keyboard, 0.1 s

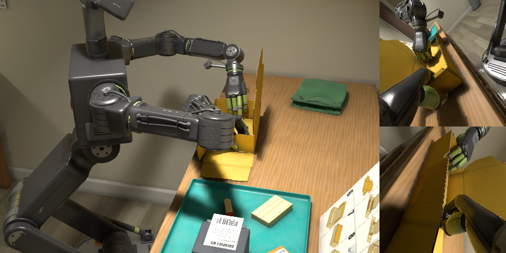R 142 871 1362, 47 84 -28, 56 -3 83, 0, tips 15 39 124, 22 50 125, 5 53 124, -13 55 121, -28 56 109. L 150 875 1594, 13 98 -12, 15 10 98, 5, tips 16 -43 120, 21 -62 125, 4 -64 125, -12 -101 123, -28 -66 110. Base. Camera 1732, -1 50 86, 100 2 0

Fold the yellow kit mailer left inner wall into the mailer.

L> k1 l3 x5
